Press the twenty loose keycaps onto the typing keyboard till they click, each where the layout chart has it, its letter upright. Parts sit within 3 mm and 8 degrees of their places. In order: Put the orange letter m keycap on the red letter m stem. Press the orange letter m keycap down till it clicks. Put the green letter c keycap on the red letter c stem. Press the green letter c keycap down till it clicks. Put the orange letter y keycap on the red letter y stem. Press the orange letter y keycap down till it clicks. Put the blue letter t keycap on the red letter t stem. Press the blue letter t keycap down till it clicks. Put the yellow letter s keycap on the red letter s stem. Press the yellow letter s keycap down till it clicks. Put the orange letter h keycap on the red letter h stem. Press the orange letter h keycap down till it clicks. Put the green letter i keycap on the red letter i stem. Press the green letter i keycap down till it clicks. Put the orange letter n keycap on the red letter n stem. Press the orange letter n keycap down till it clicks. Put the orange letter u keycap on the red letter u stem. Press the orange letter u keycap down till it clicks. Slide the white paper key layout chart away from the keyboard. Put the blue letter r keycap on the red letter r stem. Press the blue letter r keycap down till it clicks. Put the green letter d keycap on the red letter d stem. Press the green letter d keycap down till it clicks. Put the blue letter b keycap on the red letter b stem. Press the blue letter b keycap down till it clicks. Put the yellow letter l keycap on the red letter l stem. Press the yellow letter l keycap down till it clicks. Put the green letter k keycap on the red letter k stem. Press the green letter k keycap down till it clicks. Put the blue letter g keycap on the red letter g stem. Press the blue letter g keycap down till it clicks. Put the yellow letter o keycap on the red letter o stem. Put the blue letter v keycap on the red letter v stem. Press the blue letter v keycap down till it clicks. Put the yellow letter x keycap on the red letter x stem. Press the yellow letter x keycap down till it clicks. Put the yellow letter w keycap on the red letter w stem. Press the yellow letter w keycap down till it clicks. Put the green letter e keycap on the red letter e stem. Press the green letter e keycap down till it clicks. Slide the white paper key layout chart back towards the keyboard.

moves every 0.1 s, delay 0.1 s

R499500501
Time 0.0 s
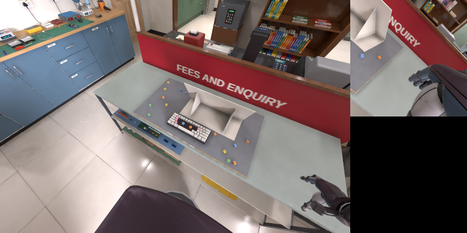C554 R611629262500600500552500585080t513490603i518589604m503589605r489590602l476588586e607563179 E531554

Rm500499500
Ri498500500m500484499r500491501l500498501
Ri496500500m500463488r500464495l502480506
Ri496500500m501453468r502447473l505455497
Ri497500500m502465463r502458456l506449473
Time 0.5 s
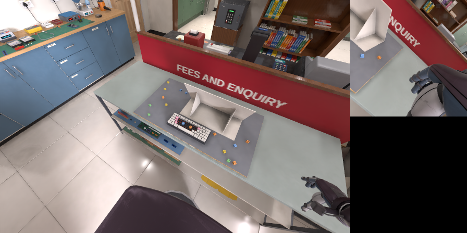C554 R611629262500600500553500585068t513490603i514589604m504551592r489552595l478565591e607563179 E531554

Rm501485474r502481463l503469461
Rl501490471
Rm500499495l501500489
Rm500500496r500500496l501500495
Rr500501497l500501497e502493503
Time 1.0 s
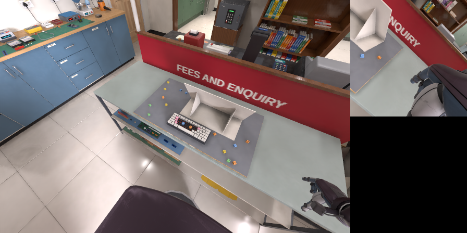C554 R611629262500600500553500585060t513489603i513589604m505536564r491533558l482532553e607563179 E531554

Rr500500498e504487506
Rl500500499
hold
hold
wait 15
R498495502t500502501i500498501
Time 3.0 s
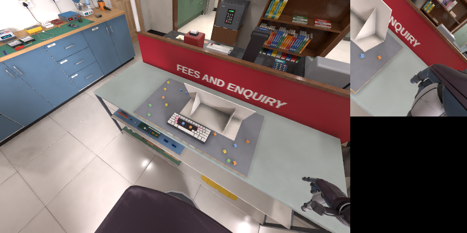C554 R611629262500600500553500585061t513489603i513589604m505537563r492533556l482533550e608560180 E531554

R497491503t500512501i500489501e501495501
R497492504e501499502
R498495504500501501500t500513500i500487500e501502502
R498496504t500511500i500488500e501500502
R497496505500500501500t500512500i500487500
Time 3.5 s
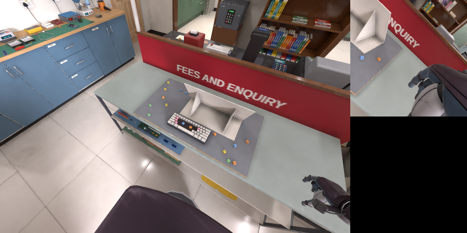C554 R610626264499600500553500585039t513504604i513574605m505537563r492533556l482533550e608559181 E531554

R493495511499500502500t500513500i500488500e491550496
R488494519499501503500t500510500e494557500
R478495530499499506500t500508500i500495500e504543523
R476497537498500507500t500502500i500496500e513520538
R476499541498502507500t500499500i500499500e525470555
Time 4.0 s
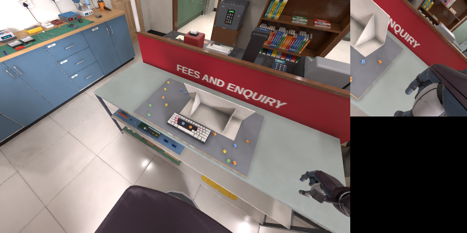C554 R606624270494600499555504584016t513519605i513560605m505536563r492533556l482533550e609572187 E531554

R476500542499502507500t501508498i501491498m500500499r500501499l500500499
R474501544498505508500t500501500i499500500m501500500r500501500l501500500
R473502548497506508500t500508498i500493498m500500499r500500499l500500499
R473502550497506508500t499498501i499503501m500500501r500500501l500500501
R475503544499505508500e501501550
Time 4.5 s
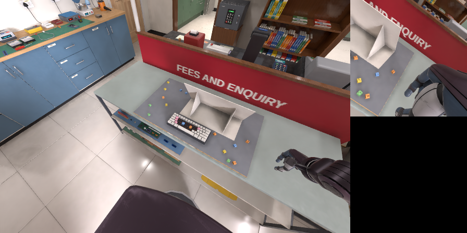C554 R593625291481598498558513580008t513524604i513554604m505536562r492534555l482533550e615568214 E531554

R474505539500506508500e497505545
R474504539500507508500
R472504543500507508500
R471505545501508509500r500500499
R470505547501509509500
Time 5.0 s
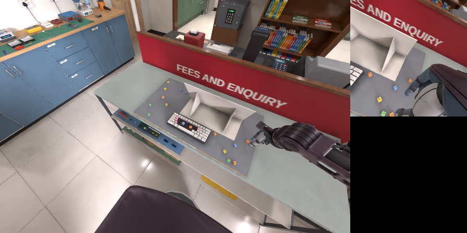C554 R579627313465594500565524573013t512521605i513558605m505536563r492534556l482533551e611572239 E531554

R469506548502510510500e478512544
R467506551503512510500e474512543
R467506551503513509500e469513543
R466506551504514509500e465514541
R466506550505514509500e463513537
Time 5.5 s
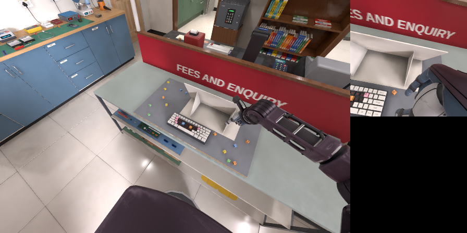C554 R562630341450586512573535559014t512521605i513558605m505536563r492534555l482533551e596579263 E531554

R468506547505515509500e461511534
R470506544505515508500
R473505539505513506500
R477504534505512504500
R484503523504509503500
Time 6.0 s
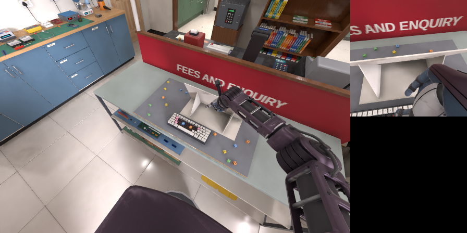C554 R546633365443576531580543542014t512521605i513558605m505536563r492534555l482533551e574583278 E531554

R490501513503505502500
R496500506
R499500501501501500500
hold
hold
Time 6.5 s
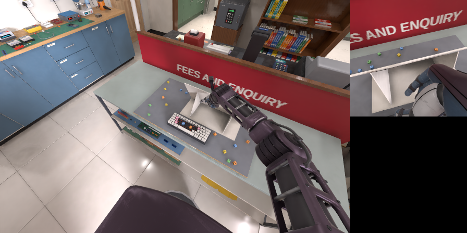C554 R543634371443573538581544538014t512521605i513558605m505536563r492534555l482533551e570584281 E531554

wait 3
R499499499
hold
hold
R500489498
R504479496500499499500
R515471488499497499500
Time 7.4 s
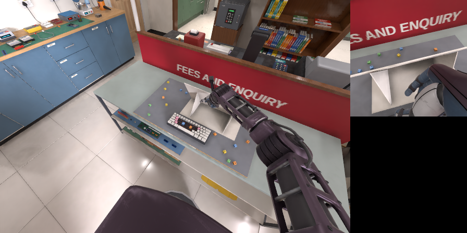C554 R543631370443573538581543538014t512521605i513558605m505536563r492534555l482533551e572582280 E531554

R526467479498494499500e538482484
R536467472498493498500e543481478
R540471468498493498500e542483474
R541472467497494498500
R540472468497495498500
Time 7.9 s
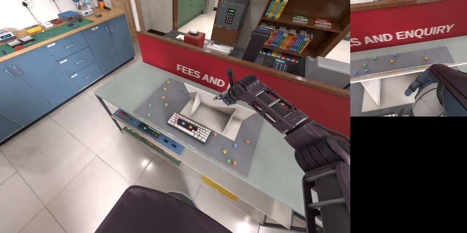C554 R560615357442576530579542545014t512521605i513558605m505536563r492534555l482533551e593574268 E531554

R538473470498496498500
R535475471498497498500e527476472
R527481478498498498500e520475478
R517488486e511487486
R506494494
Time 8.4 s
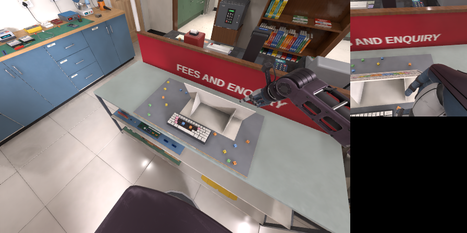C554 R578603343444579525578540548014t512521605i513558605m505536563r492534555l482533551e605564255 E531554

hold
R499499500
hold
hold
R498499499 B504504503
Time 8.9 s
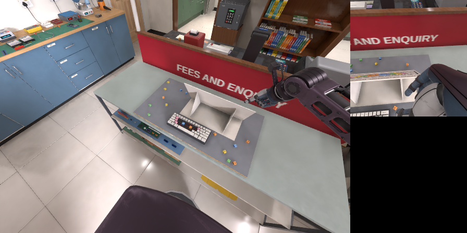C554 R580602342444579524578541548014t512521605i513558605m505536563r492534555l482533551e605564255 E531554

B511512509
B518522515
R497502506499500499500 B525530522
B531537527
B536543530
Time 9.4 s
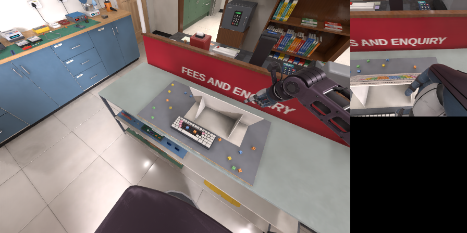C554 R579602343444579524578540548014t512521605i513558605m505536563r492534555l482533551e603564260 E531554

R500500500 B539547533
B541550535
B542551537
B541550536
B539547534
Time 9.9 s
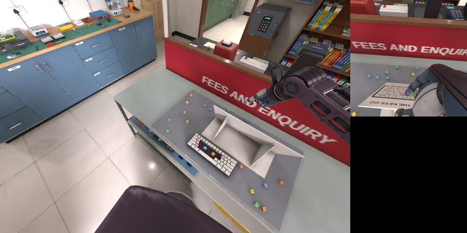C554 R579603342444580524578541547014t512521605i513558605m505536563r492534555l482533551e604564259 E531554

B535543530
B530537526
B525530522
B519522516
B512514510
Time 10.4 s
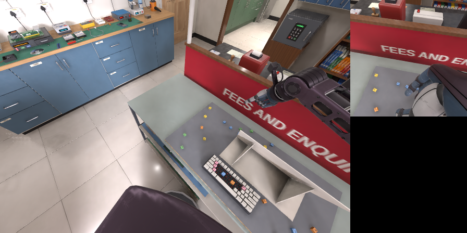C554 R580602341444580524578540547014t512521605i513558605m505536563r492534555l482533551e605564255 E531554

hold
hold
hold
hold
hold
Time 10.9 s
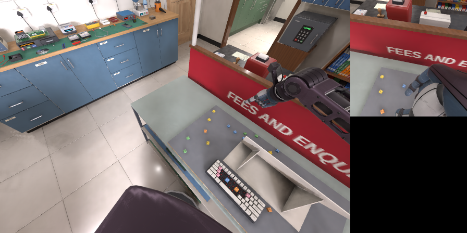C554 R580602342444579524578540548014t512521605i513558605m505536563r492534555l482533551e605564255 E531554

hold
hold
hold
hold
hold
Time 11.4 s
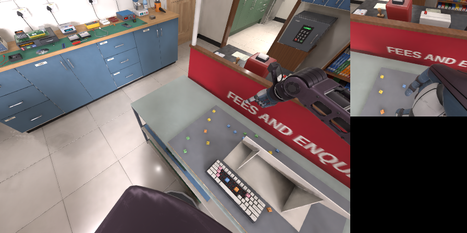C554 R580602342444580524578540547014t512521605i513558605m505536563r492534555l482533551e605564255 E531554

hold
R498503500e500504500
R498509500e500510500
R499515499e500516500
R499520499e500520500
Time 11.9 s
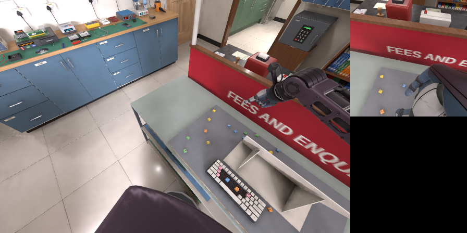C554 R580603342444580524578540547014t512521605i513558605m505536563r492534555l482533551e605565255 E531554

R498525500e500523499
R498524500e500522500
R498521500e500521500
R499520499e501520499
R499520499e500522500
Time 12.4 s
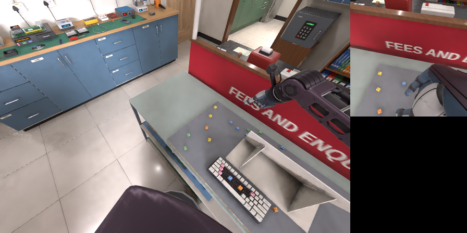C554 R580604342444580524578540547014t512521605i513558605m505536563r492534555l482533551e605566255 E531554

R499520500e500521500
R498521500e500521500
R498520500e500521500
R498519500e500521500
R498520499e500521500
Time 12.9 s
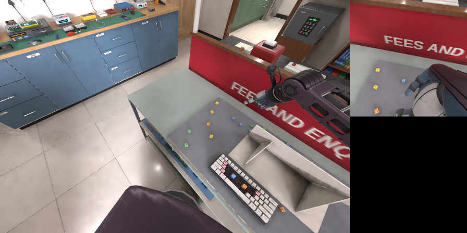C554 R580604342444580524578540547014t512521605i513558605m505536563r492534555l482533551e605566255 E531554

R499519499e500520500
R499517500e500518500
R499518500e500518500
R498516500e500517500
R499515500e500517500
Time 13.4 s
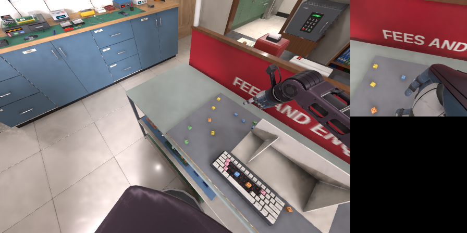C554 R580605342444580524578540547014t512521605i513558605m505536563r492534555l482533551e605566255 E531554

R499512499e501515500
R498506499e501510499
Re500502501
hold
R499500500
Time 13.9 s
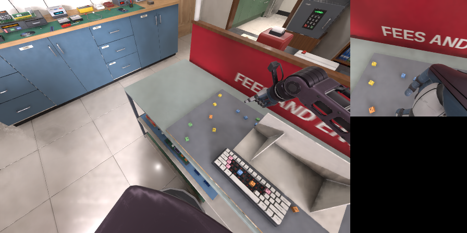C554 R580602342444580524578540547014t512521605i513558605m505536563r492534555l482533551e605564255 E531554

hold
hold
E490500
E467500
E434500
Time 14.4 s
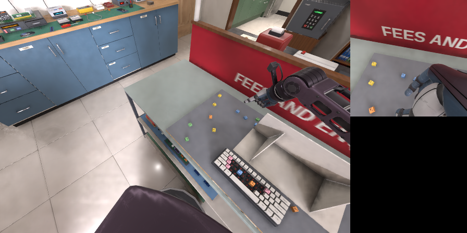C554 R577602344444580523577540549014t512521605i513558605m505536563r492534555l482533551e605564257 E530554

E402501
E375501
E359501
E356501
E364501
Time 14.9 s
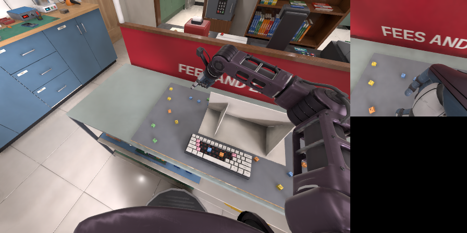C554 R504602366441580488537540583014t512521605i513558605m505536563r492534555l482533551e575564309 E497554

E385501
E415501
E450500
hold
hold
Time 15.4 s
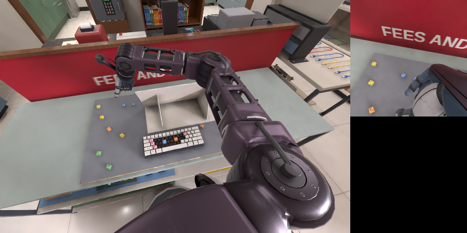C554 R438602350454580460491540591014t512521605i513558605m505536563r492534555l482533551e528564335 E467554

hold
hold
hold
hold
R503491500500499499500e503491501
R509482504501497498500e508482502
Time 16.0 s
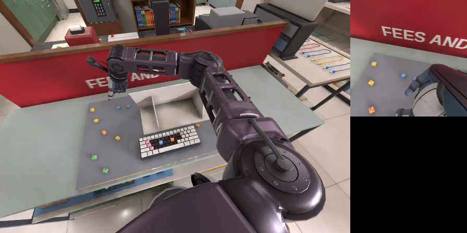C554 R436601349455580459490541591014t512521605i513558605m505536563r492534555l482533551e526562335 E466554

R523478513502492496500e516478503
R538480521504488494500e527478502
R546485526505486493500
R548490528505485492500
R549493529506485492500
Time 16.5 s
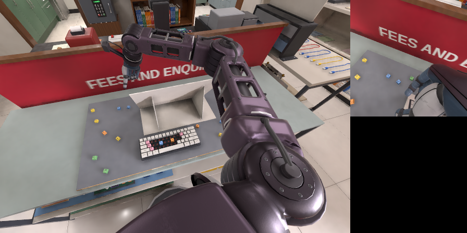C554 R457594361473587458475536590014t512521605i513558605m505536563r492534555l482533551e539554336 E466554

R549493528507486492500e527480495
R549493527508487492500e525477495
R550492527508487493500e525488494
R550493527507487494500e524498494
R549494527508488495500e523500494
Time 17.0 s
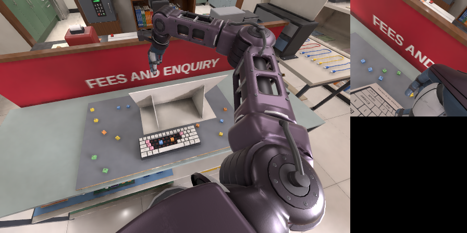C554 R485589377495594466457529585014t512521605i513558605m505536563r492534555l482533551e553547333 E466554

R549494526508489495500
R550494525508489495500
R549494525509489495500
R545494523509490496500
R534495517506493497500
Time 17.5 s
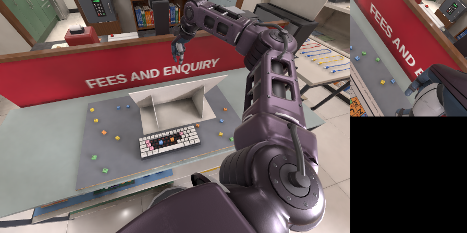C554 R511586391508598481442520579014t512521605i513558605m505536563r492534555l482533551e563548330 E466554

R521497511504495498500
R509498505
hold
hold
hold
hold
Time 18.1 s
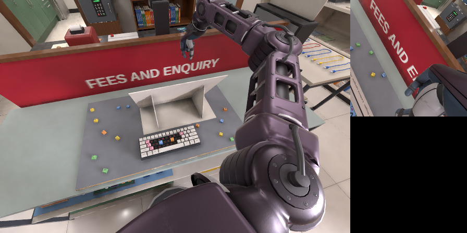C554 R518586395510598485439518577014t512521605i513558605m505536563r492534555l482533551e564548329 E466554

hold
R498499498
hold
hold
hold
R504494499500499501500t500496500i500503500
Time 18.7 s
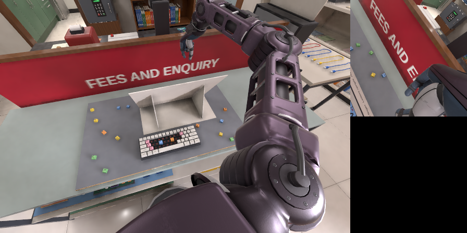C554 R517586394510598485439519577014t512521605i513558605m505536563r492534555l482533551e564548329 E466554

R511490501500497503500
R527501503500493508500
R543517504500491513500
R552530503500494514500
R553536499501498512500e526517486
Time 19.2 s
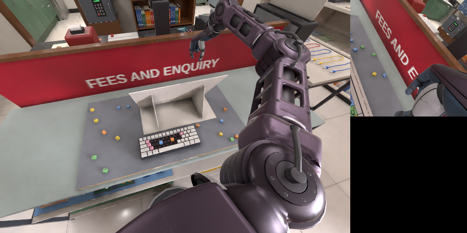C554 R533591396496599485429508570019t512517605i513561606m505536563r492534555l482533551e572553325 E466554

R552540493502504510500e531514479
R550540486502510507500
R547540480502515505500
R544542476502519503500
R541544473502522501500
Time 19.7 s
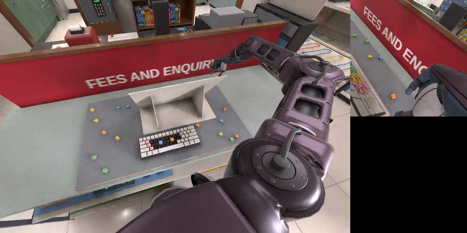C554 R559614389481598491444496583019t512517605i513561606m505536563r492534555l482533551e590558310 E466554

R536545471501522499500
R528539474500520497500
R520532478500518495500
R512522485500515495500
R507514490500511496500
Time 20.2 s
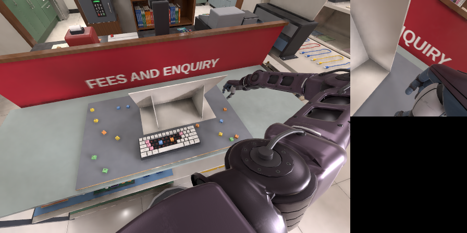C554 R574633377484599499477498597019t512517605i513561606m505536563r492534555l482533551e598555300 E466554

R504509493500508496500
R503508494500506496500
R502508495500506496500
R502507495500506497500
R502508494500506497500
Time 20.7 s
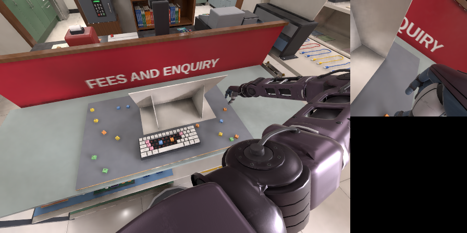C554 R577638374491600500489499599019t512517605i513561606m505536563r492534555l482533551e599554300 E466554

R503509494500507496500
R503512494500508495500
R503514495500509494500
R502513496500507495500
R501511497500504497500
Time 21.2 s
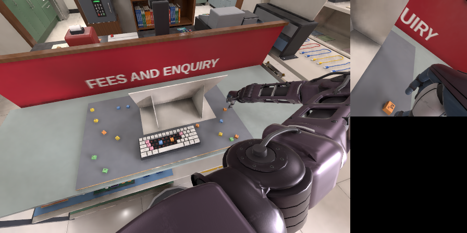C554 R579645372499600501503499600019t512517605i513561606m505536563r492534555l482533551e598556301 E466554

R500506498
R500502499
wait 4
R499500500
hold
hold
R499499500
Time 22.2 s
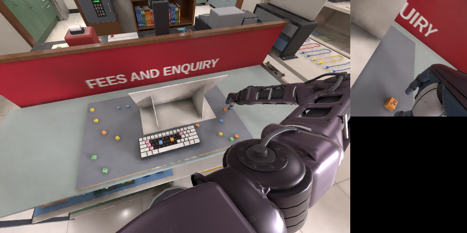C554 R579647371500600501504499600019t512517605i513561606m505536563r492534555l482533551e597557302 E466554

hold
hold
R498508500
R497517501499499500500
R497518502
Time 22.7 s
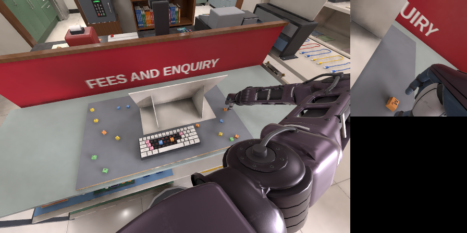C554 R579650372500600500503500600019t512517605i513561606m505536563r492534555l482533551e596559304 E466554

R498514501
R499508500
hold
R499499499
hold
Rt501507500i500494500
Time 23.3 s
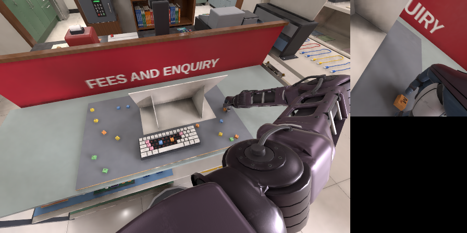C554 R578654372500600500503500600019t512517605i513561606m505536563r492534555l482533551e594561306 E466554

hold
Rt500507500i500494500
Rt500506500i500494500
Rt500505500i500494500
Rt500506500i501494500
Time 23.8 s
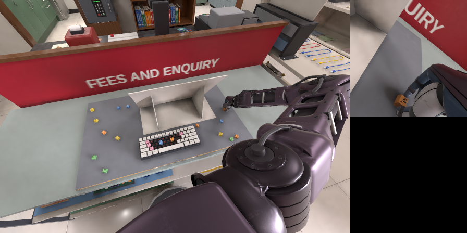C554 R578654372500600500503500600006t513526605i513553606m505536563r492534555l482533551e594561306 E466554

Rt500502499i500497499
Rt500507498i501493498m500500498r500500499l501500499
R499499499500499500500t500509497i501491497m500500497r500500497l501500498
R499492499t501510497
R496482497500497500500i501491497m500500497l500500498
R484472488500490500500r500500498l500500498
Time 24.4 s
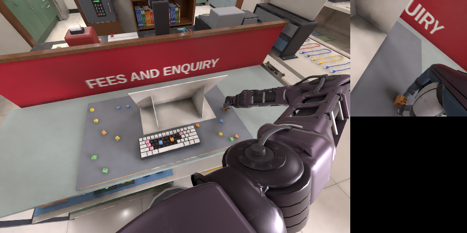C554 R578652372500600500502500600004t512527605i513551606m505537560r492534553l482533549e596559304 E466554

R472467479500481500500m500500497r500500498
R462475471500473500500r500500498l501500498
R455485465500468500500
R453493464499467500500m500500497r500501498l500500498e503495495
R452497464499466501500
